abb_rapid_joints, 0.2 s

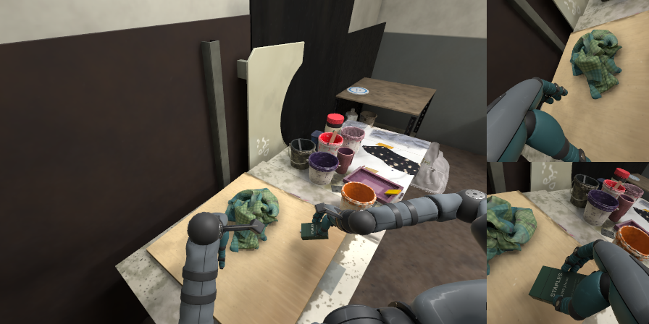R joints 86 10 -101 101 -141 78 -56, 472 89 144, 13 33 -93, 96 -27 4, 40, tips 16 20 125, 23 72 125, 6 78 125, -10 43 56, -22 42 51. L joints -7 60 45 120 70 -98 7, 353 401 247, 0 0 -100, -100 0 0, 96, tips 15 12 123, 21 -106 124, 4 -106 125, -13 -107 122, -28 -104 102. Torso joints 650. Camera -48 347 803, 81 -2 -58, -5 -100 -3
T_ROB_R: MoveAbsJ [85.7,10.2,-100.8,101.3,-141.4,78.1,-56.2], vmax, fine, tool0;
T_ROB_R: g_MoveTo 39.6;
T_ROB_R: Set_thumb [16.1,20.1,124.5];
T_ROB_R: Set_index [23.3,71.8,124.8];
T_ROB_R: Set_middle [6.1,77.7,125.2];
T_ROB_R: Set_ring [-10.0,42.9,55.8];
T_ROB_R: Set_little [-21.8,41.5,50.7];
T_ROB_L: MoveAbsJ [-7.1,60.4,45.4,119.6,70.4,-97.8,7.2], vmax, fine, tool0;
T_ROB_L: g_MoveTo 96.0;
T_ROB_L: Set_thumb [15.0,12.0,123.1];
T_ROB_L: Set_index [21.1,-105.6,124.2];
T_ROB_L: Set_middle [4.0,-106.2,125.3];
T_ROB_L: Set_ring [-12.6,-106.9,121.5];
T_ROB_L: Set_little [-28.2,-104.4,102.2];
Set_torso [649.9];

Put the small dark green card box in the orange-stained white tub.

T_ROB_R: MoveAbsJ [92.5,13.1,-98.0,100.4,-132.5,79.7,-65.6], vmax, fine, tool0;
T_ROB_R: g_MoveTo 24.9;
T_ROB_R: Set_thumb [16.7,39.9,119.6];
T_ROB_R: Set_index [22.5,65.9,123.2];
T_ROB_R: Set_middle [5.7,65.5,122.2];
T_ROB_R: Set_ring [-9.9,42.5,55.8];
T_ROB_R: Set_little [-21.5,41.5,50.6];
T_ROB_L: MoveAbsJ [-7.2,60.3,45.6,119.6,70.5,-97.9,7.0], vmax, fine, tool0;
